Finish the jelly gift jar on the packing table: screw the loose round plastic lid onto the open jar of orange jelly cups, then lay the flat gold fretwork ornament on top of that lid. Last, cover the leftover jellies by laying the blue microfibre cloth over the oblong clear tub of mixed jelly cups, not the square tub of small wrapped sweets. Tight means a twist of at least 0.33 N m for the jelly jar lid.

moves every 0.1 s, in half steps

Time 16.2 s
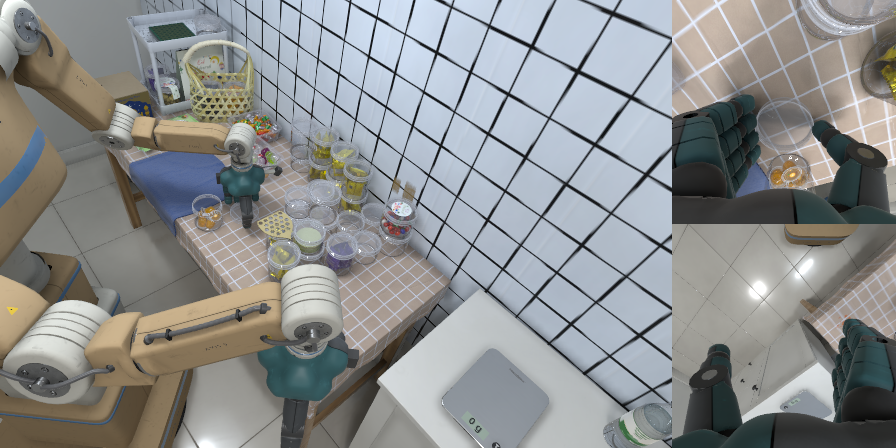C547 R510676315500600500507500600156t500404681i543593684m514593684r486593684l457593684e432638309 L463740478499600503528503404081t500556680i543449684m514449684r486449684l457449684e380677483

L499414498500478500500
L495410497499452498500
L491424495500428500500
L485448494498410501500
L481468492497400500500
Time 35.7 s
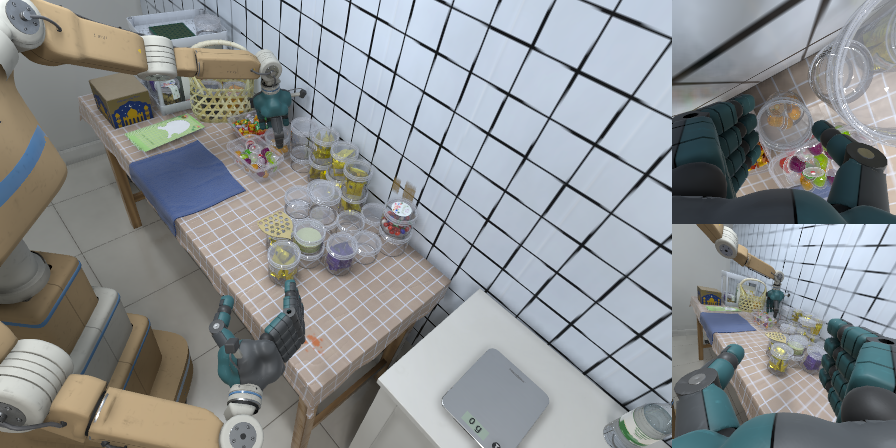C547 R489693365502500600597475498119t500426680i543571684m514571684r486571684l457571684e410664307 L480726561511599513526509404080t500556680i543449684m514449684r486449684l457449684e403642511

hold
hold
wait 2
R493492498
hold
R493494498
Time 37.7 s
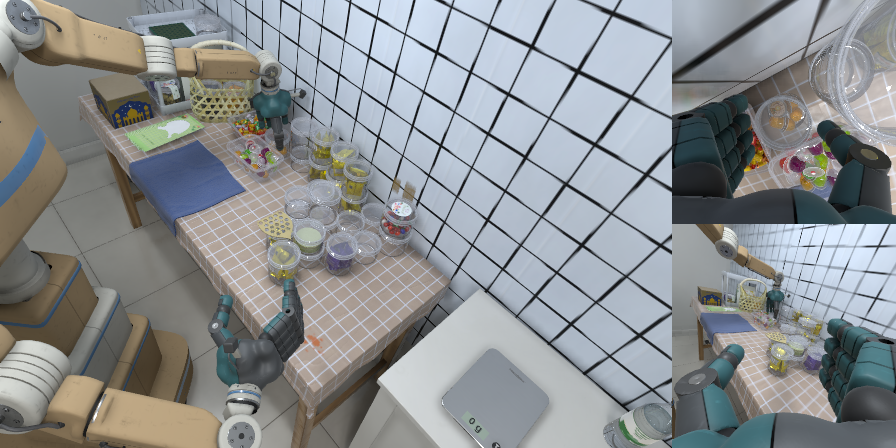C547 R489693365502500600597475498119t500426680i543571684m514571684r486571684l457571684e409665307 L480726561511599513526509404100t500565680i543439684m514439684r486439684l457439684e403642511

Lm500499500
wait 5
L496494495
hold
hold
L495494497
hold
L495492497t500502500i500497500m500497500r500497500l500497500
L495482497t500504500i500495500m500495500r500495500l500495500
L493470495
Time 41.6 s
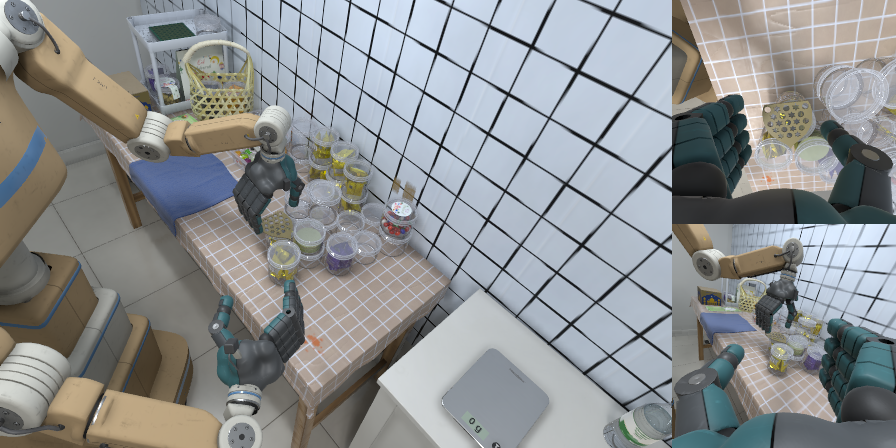C547 R489693365502500600597475498119t500426680i543571684m514571684r486571684l457571684e408665307 L487710451501600498582501557109t500569680i543434684m514434684r486434684l457434684e409671466

hold
hold
hold
L497496500
hold
L499498498t500498500
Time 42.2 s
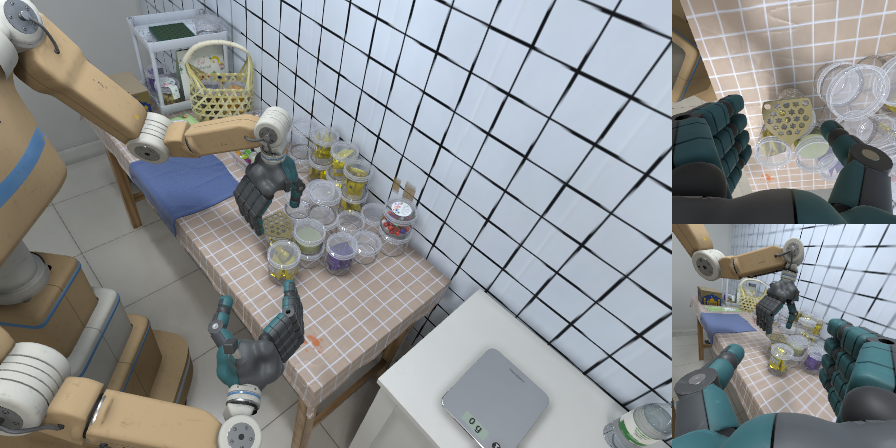C547 R489693365502500600597475498119t500426680i543571684m514571684r486571684l457571684e408665307 L487710450501600498582500558109t500569680i543434684m514434684r486434684l457434684e409671465

L503502497500500503500t500494501i500502500m500502500r500502500l500502500
L507508497501500504500t500498500i500501500m500501500r500501500l500501500
L510514497501500504500t500501500i500502500m500502500r500502500l500502500
L509520498t500502500i500501500m500501500r500501500l500501500
L506524498501500502500
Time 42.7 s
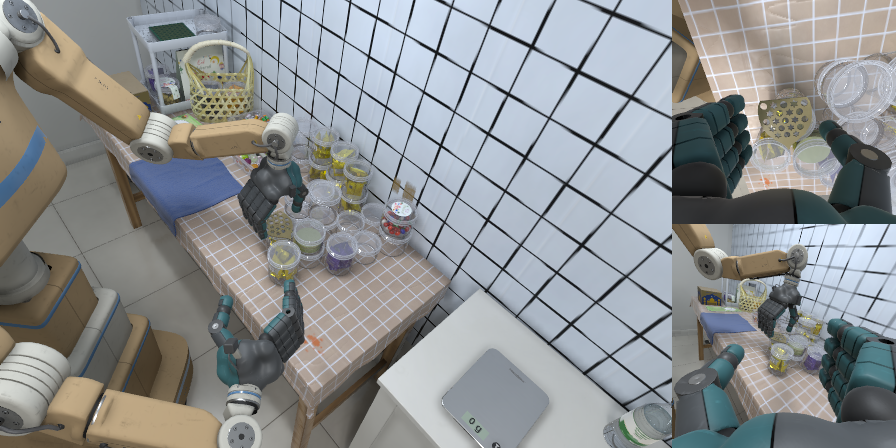C547 R489693365502500600597475498119t500426680i543571684m514571684r486571684l457571684e408665307 L490714449498600498581503558106t500567680i543435684m514435684r486435684l457435684e412669463

L502526499
L499524498
L497520500
L497514500
L497504500
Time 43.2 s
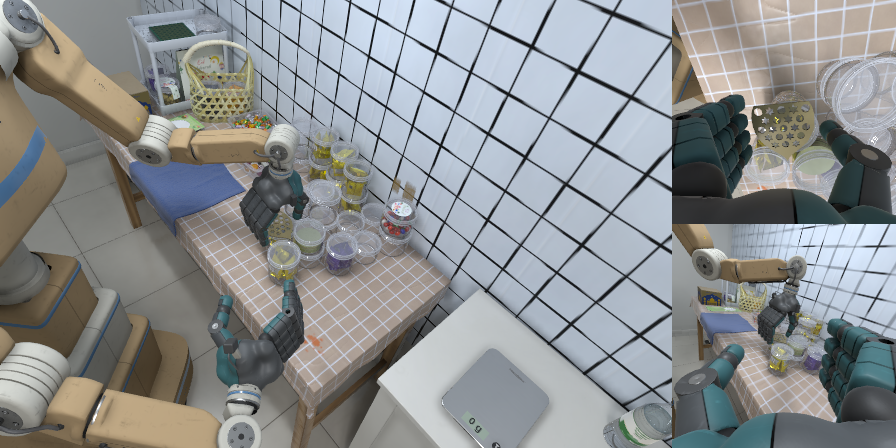C547 R489693365502500600597475498119t500426680i543571684m514571684r486571684l457571684e408665307 L490721449497600499581503558107t500568681i543435684m514435684r486435684l457435684e411670462

hold
hold
hold
L498498501
hold
L498498501
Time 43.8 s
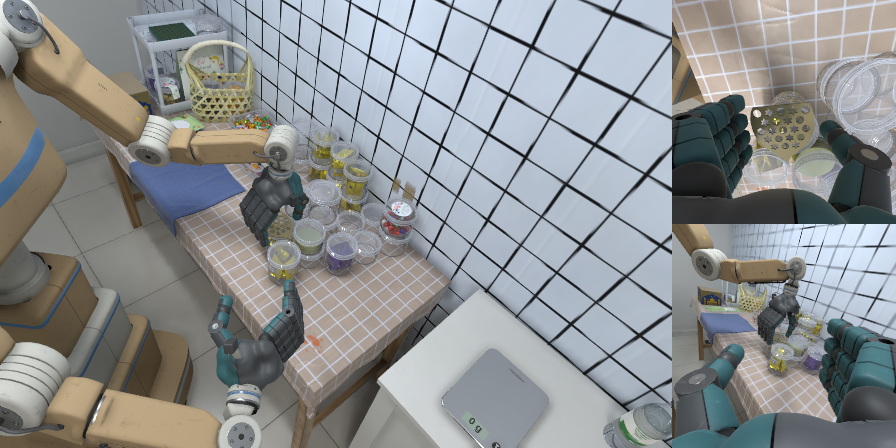C547 R489693365502500600597475498119t500426680i543571684m514571684r486571684l457571684e408665307 L490722449497600499581503558107t500568681i543435684m514435684r486435684l457435684e411670462

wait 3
L496496501
L495494504
hold
L497496500
hold
hold
Lt500498500i500502500m500502500r500502500l500502500
Lt500492500i500508500m500508500r500508500l500508500
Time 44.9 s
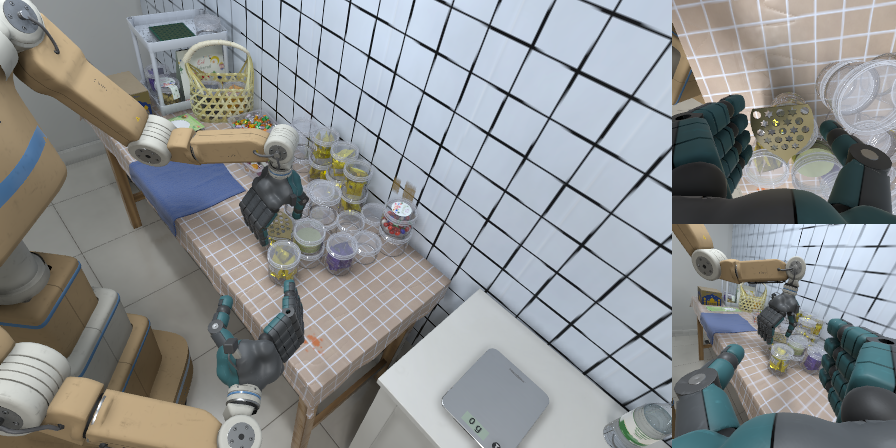C547 R489693365502500600597475498119t500426680i543571684m514571684r486571684l457571684e408665307 L490722450497600499581503558106t500568681i543435684m514435684r486435684l457435684e411670462

Lt500488500i500512500m500512500r500512500l500512500
Lt500488500i500512500m500512500r500512500l500512500
Lt500503500i500512500m500512500r500512500l500512500
Lt500499500i500499500m500499500r500499500l500499500
Lt500495500i500499500m500498500r500499500l500499500
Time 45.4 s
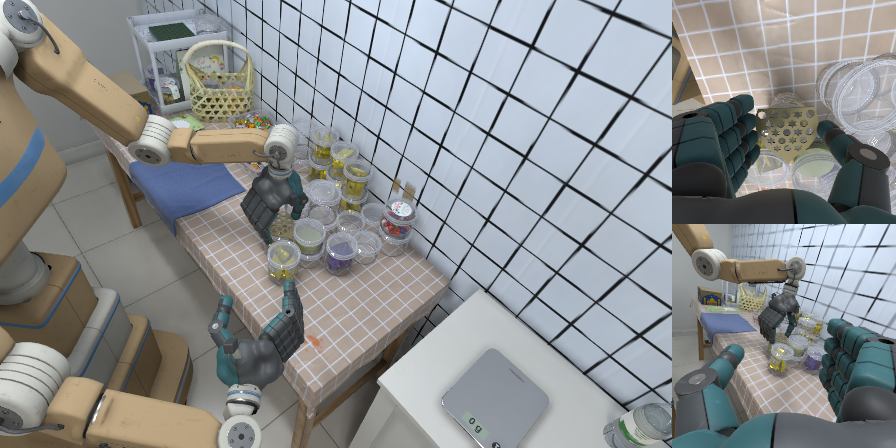C547 R489693365502500600597475498119t500426680i543571684m514571684r486571684l457571684e408665307 L490722450498600499581503558090t500564680i543448684m514448684r486448684l457448684e411670462

Lt500489500i500499500r500499500l500499500
Lm500501500
hold
Li500503500m500503500r500503500l500503500
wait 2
L497492500
L497486500
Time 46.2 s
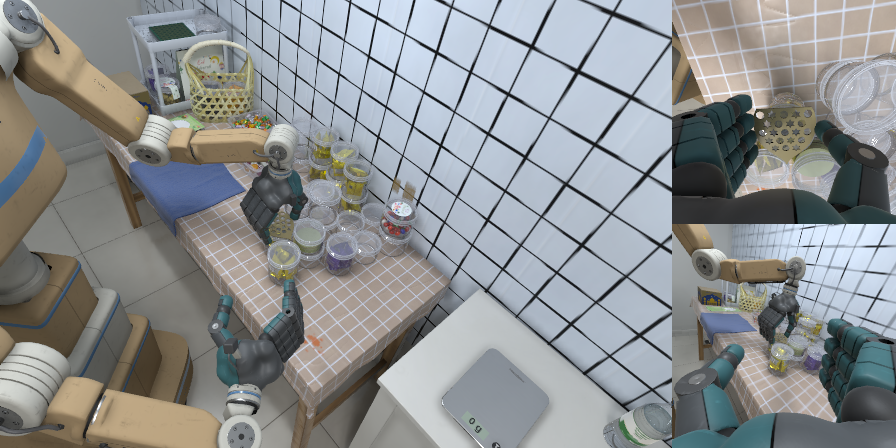C547 R489693365502500600597475498119t500426680i543571684m514571684r486571684l457571684e408665307 L490722450497600499581503558089t500560680i543445684m514445684r486445684l457445684e411670462

L494476499
L492468499499502498500
L488462502
L482460507499500496500
L479462515
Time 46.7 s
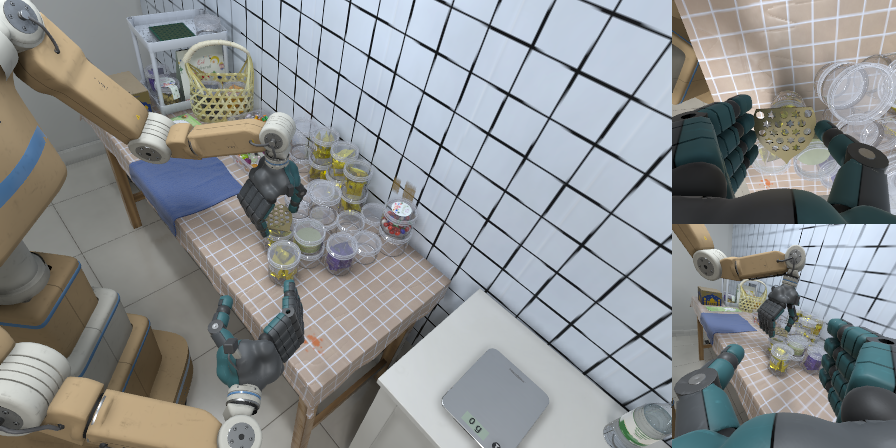C547 R489693365502500600597475498119t500426680i543571684m514571684r486571684l457571684e408665307 L488713450500600498582501557089t500560680i543445684m514445684r486445684l457445684e410670465

L474472519499500496500
L478480518499500496500
L483490514
L492494506
hold
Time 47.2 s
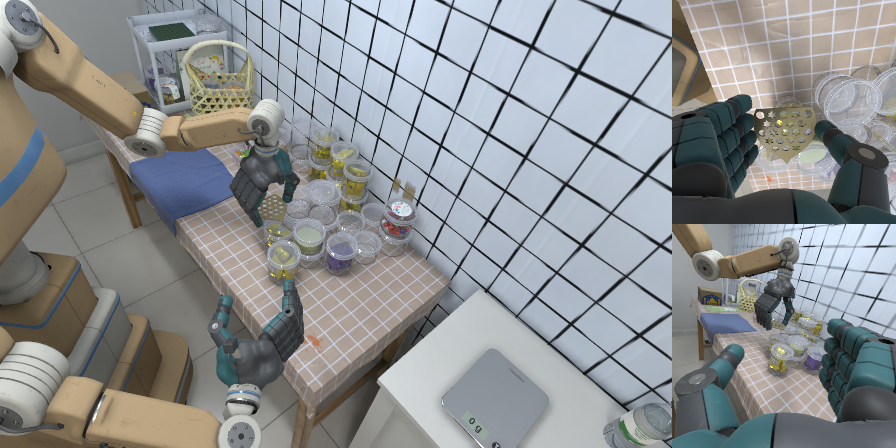C547 R489693365502500600597475498119t500426680i543571684m514571684r486571684l457571684e409665307 L484709454503600498582499557089t500560680i543445684m514445684r486445684l457445684e406671471

L499496498
hold
L496496501
L490496513500506500500
L483494529502512499500
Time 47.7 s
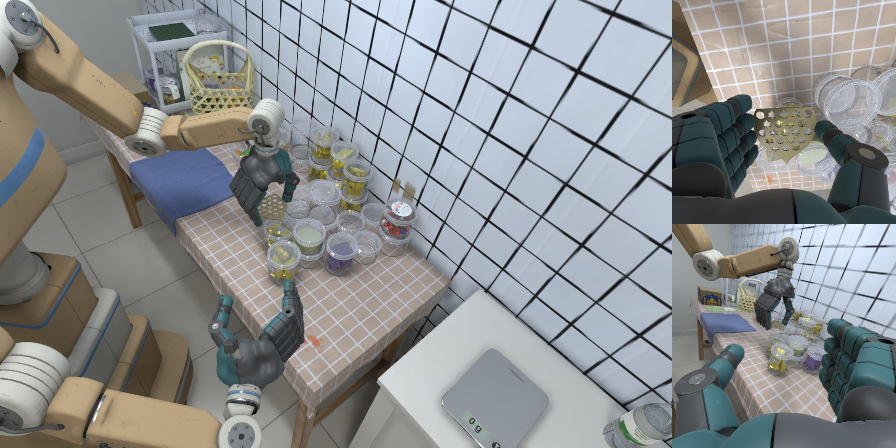C547 R489693365502500600597475498119t500426680i543571684m514571684r486571684l457571684e409665307 L484709455502600498582499557089t500560680i543445684m514445684r486445684l457445684e405671472

L469494554502524499500
L457492574502534499500
L453492588502538499500
L455492593503542497500
L463494594506550498500
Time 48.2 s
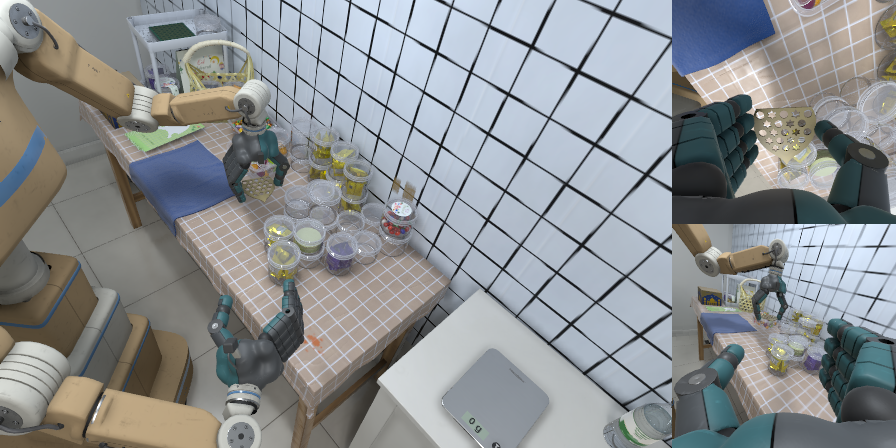C547 R489693365502500600597475498119t500426680i543571684m514571684r486571684l457571684e409665307 L473708476504600499596497527089t500560680i543445684m514445684r486445684l457445684e393667493

L470494596508554501500
L478494593511556501500
L480494596511558501500
L480494596511560501500
L481492598513560500500
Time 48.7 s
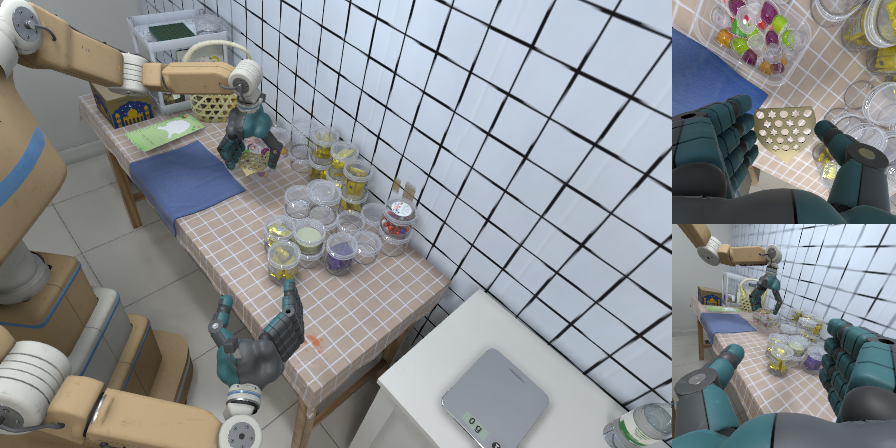C547 R489693365502500600597475498119t500426680i543571684m514571684r486571684l457571684e409665307 L467708503504600506596498472089t500560680i543445684m514445684r486445684l457445684e383654512

L486494597514558499500
L493492599516560500500
L501492600516558500500
L507492600514556499500
L509494601516556497500
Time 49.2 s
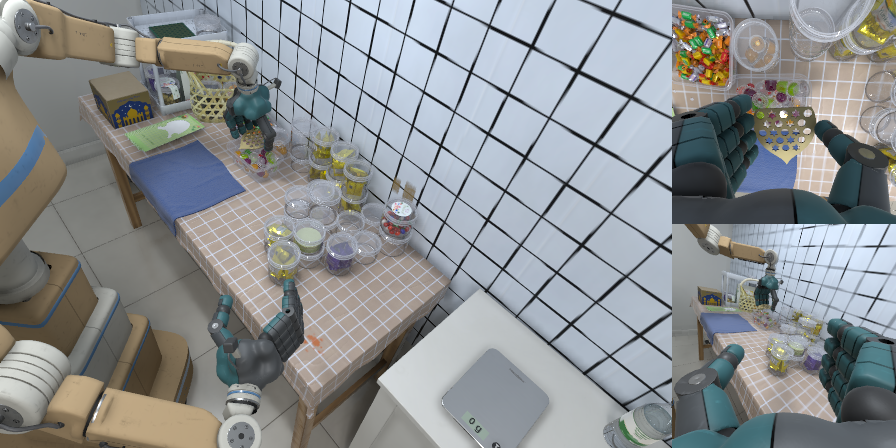C547 R489693365502500600597475498119t500426680i543571684m514571684r486571684l457571684e409665307 L467707530510599514566504425089t500560680i543445684m514445684r486445684l457445684e377641522

L511494599516552497500
L519502590512540498500
L530508578509526498500
L539518564
L540524552504502499500
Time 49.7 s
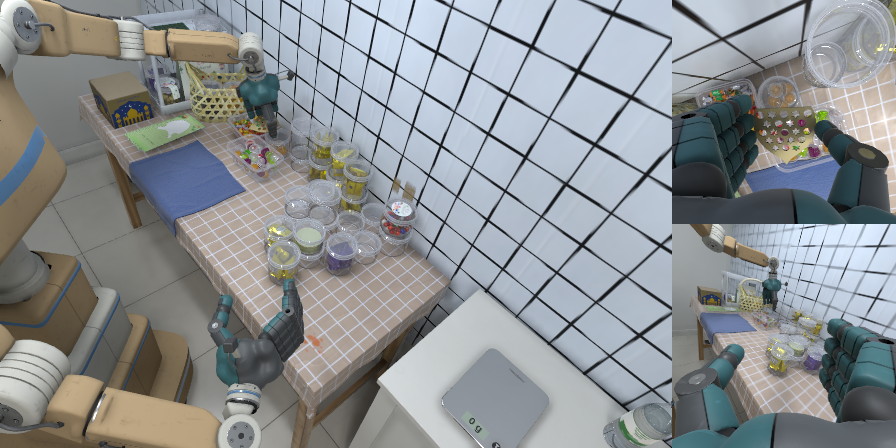C547 R489693365502500600597475498119t500426680i543571684m514571684r486571684l457571684e409665307 L473709553516597517538510408089t500560680i543445684m514445684r486445684l457445684e383639522

L536528538
L526528523
L516522510
L507514502
L502506496
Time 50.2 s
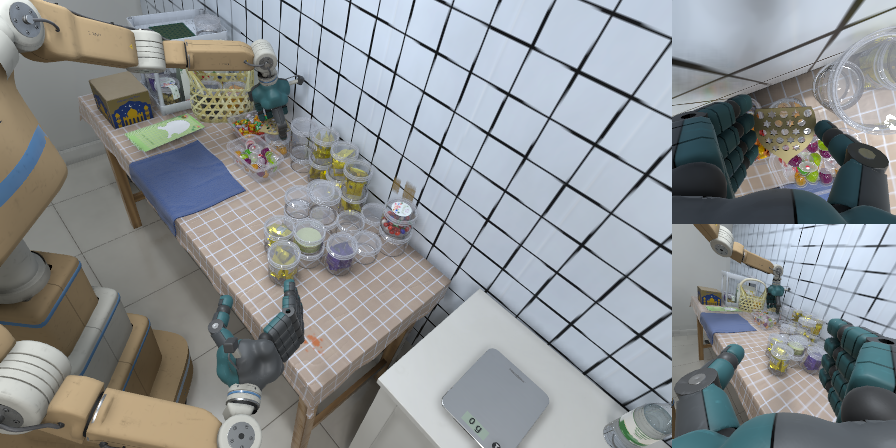C547 R489693365502500600597475498119t500426680i543571684m514571684r486571684l457571684e409665307 L481717562516597518538510408089t500560680i543445684m514445684r486445684l457445684e395641516

hold
hold
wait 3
L496494498
hold
hold
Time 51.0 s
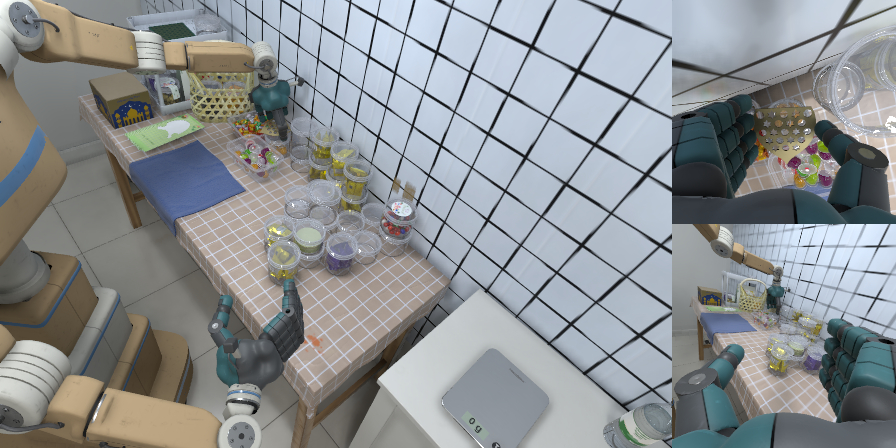C547 R489693365502500600597475498119t500426680i543571684m514571684r486571684l457571684e409665307 L481718562516597518538511408089t500560680i543445684m514445684r486445684l457445684e395642515

L496498498
L499502498
L500510497
L500516497
L499518498
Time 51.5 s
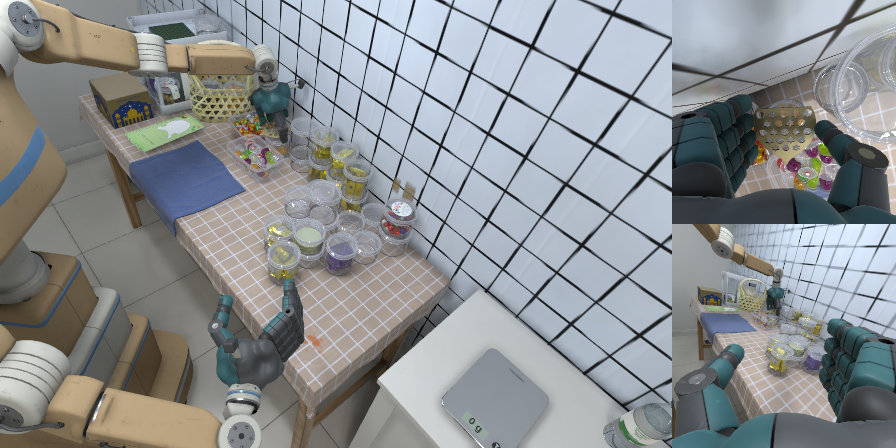C547 R489693365502500600597475498119t500426680i543571684m514571684r486571684l457571684e409665307 L482721562516597518538511408089t500560680i543445684m514445684r486445684l457445684e397643514

L499514498
L496506498
L496500498
hold
hold
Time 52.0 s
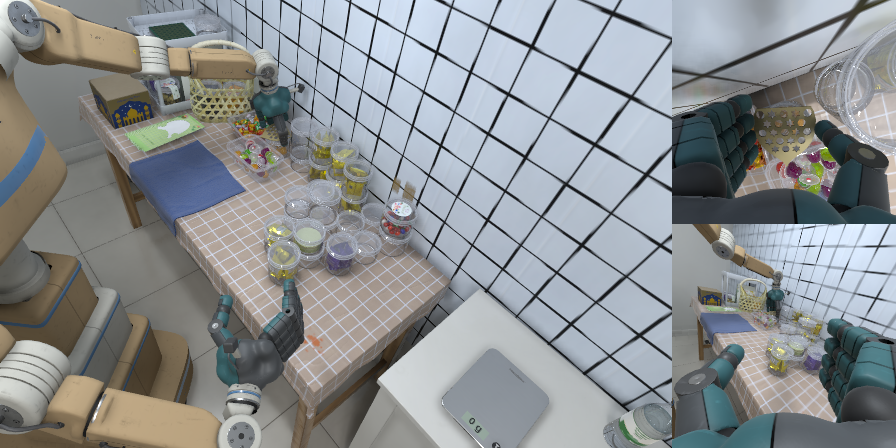C547 R489693365502500600597475498119t500426680i543571684m514571684r486571684l457571684e409665307 L482724562516597518538511408089t500560680i543445684m514445684r486445684l457445684e398643513

hold
Lt500497500i500501500m500501500r500501500l500501500
Lt500501500i500501500m500501500r500501500l500501500
Li500499500m500499500r500499500l500499500
Lt500502500i500498500m500498500r500498500l500498500
Lt500502500i500497500m500497500r500497500l500497500
Lt500503500i500496500m500496500r500496500l500496500
Lt500506500i500494500m500493500r500494500l500494500
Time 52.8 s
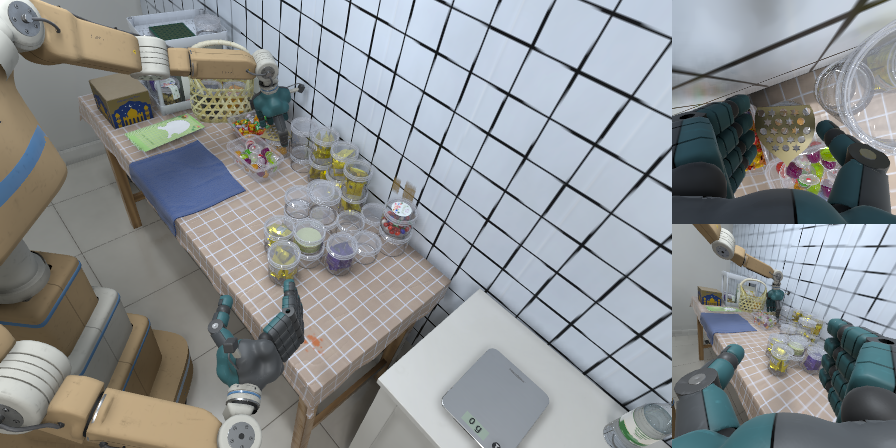C547 R489693365502500600597475498119t500426680i543571684m514571684r486571684l457571684e409665307 L482724562516597518538511408095t500563680i543442684m514442684r486442684l457442684e398643513

Lt500504500
Lm500496500
Lt500501500
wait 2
L496486495
L493474495
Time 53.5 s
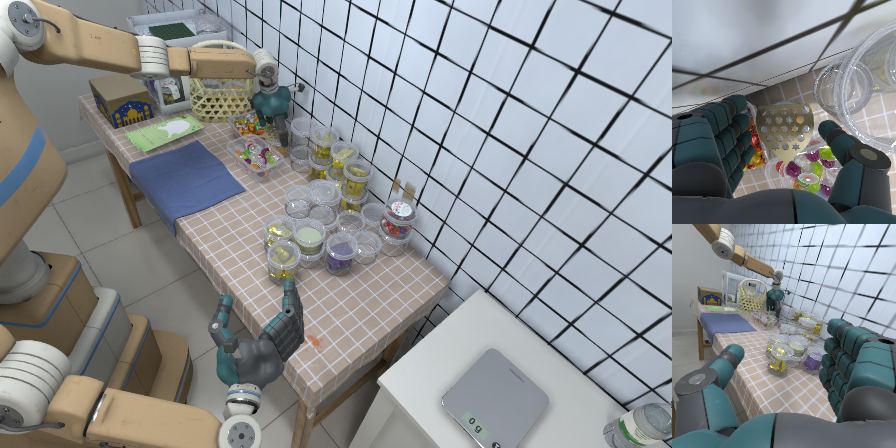C547 R489693365502500600597475498119t500426680i543571684m514571684r486571684l457571684e409665307 L482722562516597518538511408102t500566680i543438684m514438684r486438684l457438684e397643513

L485456491
L475444482
L458444467
L441450455497496500500
L430462449494480499500
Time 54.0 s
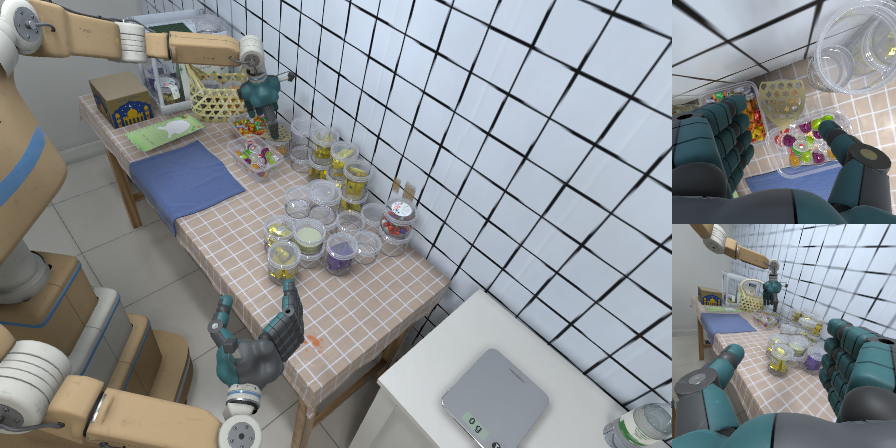C547 R489693365502500600597475498119t500426680i543571684m514571684r486571684l457571684e409665307 L471710554516597519541511410102t500566680i543438684m514438684r486438684l457438684e382639522

L428474450491464502500
L432490455487444503500
L434500461481428502500
L433506465481420502500
L431506463481418502500
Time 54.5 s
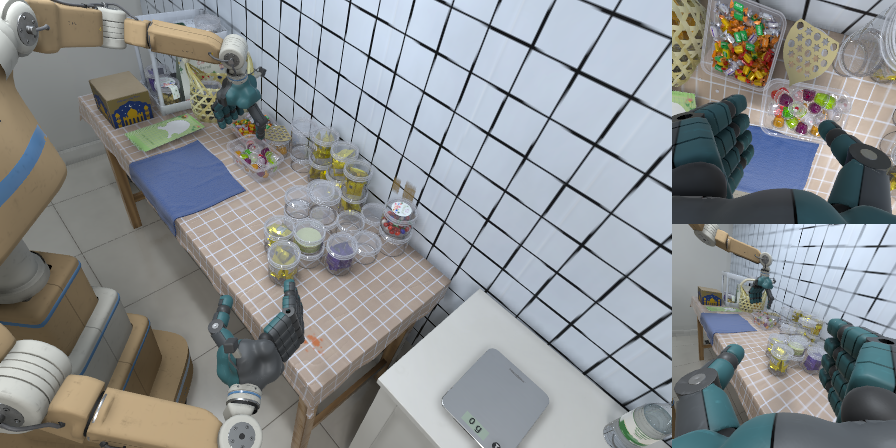C547 R489693365502500600597475498119t500426680i543571684m514571684r486571684l457571684e409665307 L455709544506599515582504443102t500566680i543438684m514438684r486438684l457438684e369633527

L431504463481416502500
L430504464483418504500
L429508463484420503500
L426512457487420503500
L422518448491422502500
